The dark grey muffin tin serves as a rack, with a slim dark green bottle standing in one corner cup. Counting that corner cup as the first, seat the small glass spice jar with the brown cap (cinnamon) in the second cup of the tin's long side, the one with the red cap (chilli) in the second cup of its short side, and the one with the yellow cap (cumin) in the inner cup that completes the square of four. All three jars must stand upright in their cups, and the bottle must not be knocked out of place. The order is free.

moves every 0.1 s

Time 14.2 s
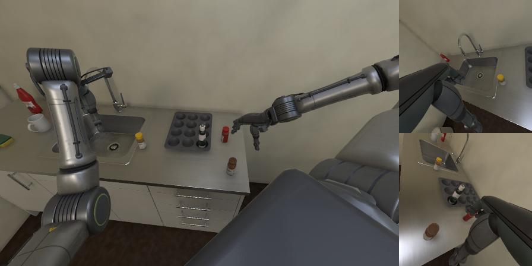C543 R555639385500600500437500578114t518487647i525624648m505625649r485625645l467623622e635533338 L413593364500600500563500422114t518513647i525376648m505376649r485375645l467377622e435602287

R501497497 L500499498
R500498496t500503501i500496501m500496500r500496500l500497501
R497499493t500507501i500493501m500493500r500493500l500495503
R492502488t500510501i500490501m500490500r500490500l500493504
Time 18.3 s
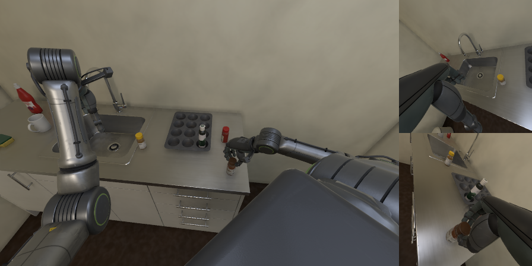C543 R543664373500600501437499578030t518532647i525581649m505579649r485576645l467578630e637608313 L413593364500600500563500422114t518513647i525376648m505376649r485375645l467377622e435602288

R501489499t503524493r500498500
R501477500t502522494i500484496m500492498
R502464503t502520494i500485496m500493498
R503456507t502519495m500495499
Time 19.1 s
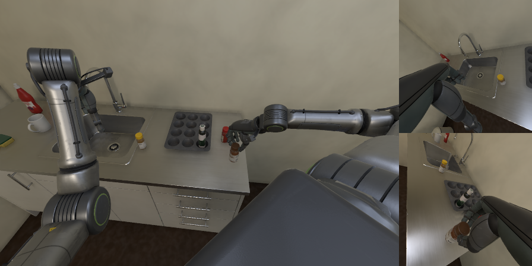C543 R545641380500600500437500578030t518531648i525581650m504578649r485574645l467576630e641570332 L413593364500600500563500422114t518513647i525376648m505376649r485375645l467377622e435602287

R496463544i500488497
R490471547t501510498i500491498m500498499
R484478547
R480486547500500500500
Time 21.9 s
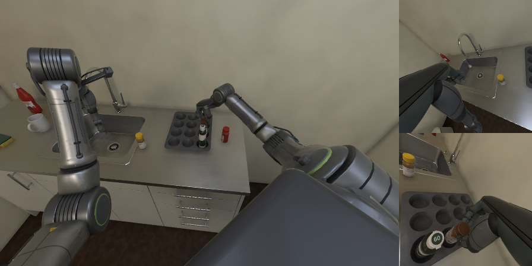C543 R509654436500600500437500578031t518530648i525580650m504577649r485573645l467575630e581620354 L413593364500600500563500422114t518513647i525376648m505376649r485375645l467377622e436602287

R500505498
R500505498
R500505498
R500505498
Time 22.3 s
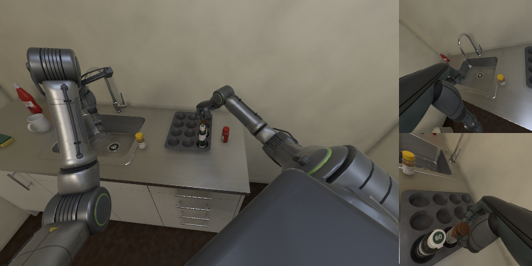C543 R509657436500600500437500578031t518530648i525580650m504577649r485573645l467575630e581621353 L413593364500600500563500422114t518513647i525376648m505376649r485375645l467377622e436602287

R500505498
R500505499
R500505499
R499505498
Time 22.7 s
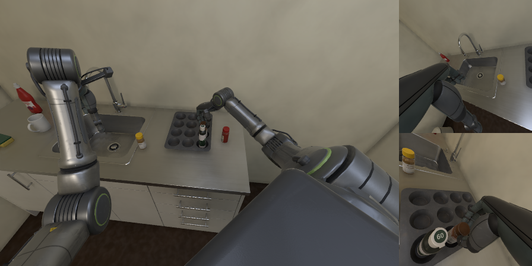C543 R509659436500600500437500578031t518530648i525580650m504577649r485573645l467575630e580622352 L413593364500600500563500422114t518513647i525376648m505376649r485375645l467377622e436602287

R499505498
R499505498
R500505498
R500505498
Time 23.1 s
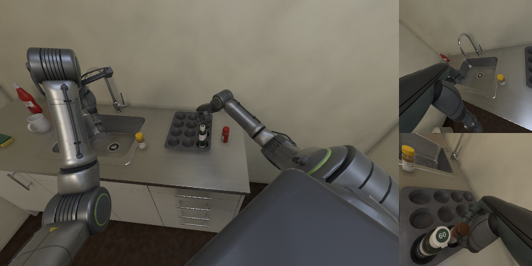C543 R509662436500600500437500578031t518530648i525580650m504577649r485573645l467575630e580624351 L413593364500600500563500422114t518513647i525376648m505376649r485375645l467377622e436602287

R500505498
R500498498
Rt502514497m501498500
hold
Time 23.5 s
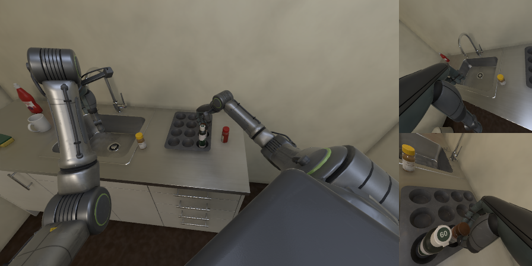C543 R509662436500600500437500578031t517530648i525580649m504577649r485573645l467575630e579624352 L413593364500600500563500422114t518513647i525376648m505376649r485375645l467377622e436602287

hold
hold
hold
Rt502512498i500491498
R500496498t501505499i500496499m500499500
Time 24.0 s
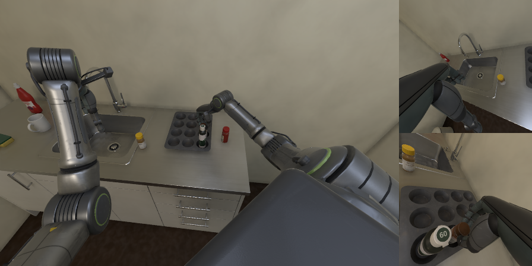C543 R509662436500600500437500578031t518530648i525580649m505578649r485573645l467575630e580624351 L413593364500600500563500422114t518513647i525376648m505376649r485375645l467377622e436602287

R500491498t500499500i499500500m500501500
R502483498i500501500r500501500l500501500
R510474496i500501500m500501500r500502500l500502500
R522469493t500499500i500501500m500501500
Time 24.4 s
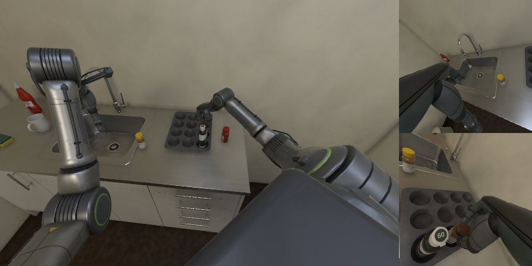C543 R510658435500600500437500578035t518528648i525582650m505579649r485573645l467576630e582622352 L413593364500600500563500422114t518513647i525376648m505376649r485375645l467377622e436602287

R537474489t500498500i500502500m500503500r500503500l500503500
R548482485t500495500i500505500m500508500r500507500l500507500
R553491485t500492500i500508500m500511500r500511500l501512500
R552495486t500490500i500510500m500512500r500512500l500515500
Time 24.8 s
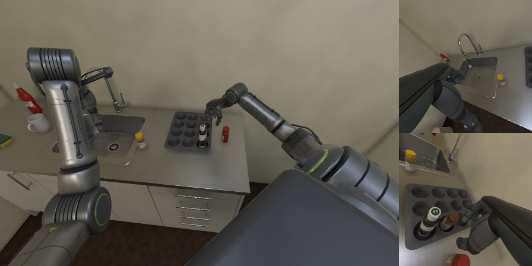C543 R525651432500600501437500578045t517523648i525587650m505586649r485581645l467584630e599614350 L413593364500600500563500422114t518513647i525376648m505376649r485375645l467377622e436602287

R546500488t500490500i500510500m500511500r500513500l500516500
R537504488t500489500i500511500m500511500r500514500l500515500
R525507490t500489500i500511500m500511500r500516500l501510500
R516508493t500491500i500509500m500509500r500513500l500509499
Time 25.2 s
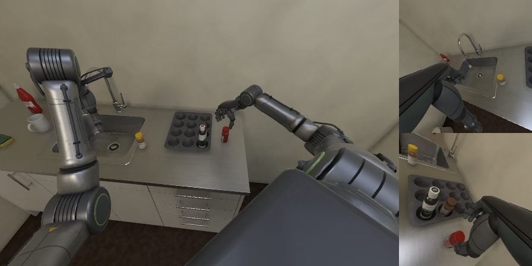C543 R538652429500600500437500578069t517512648i525599650m505599649r485596645l467602630e613606345 L413593364500600500563500422114t518513647i525376648m505376649r485375645l467377622e435602287

R508505496t501496500l500505499
R503502498
L500499498
hold
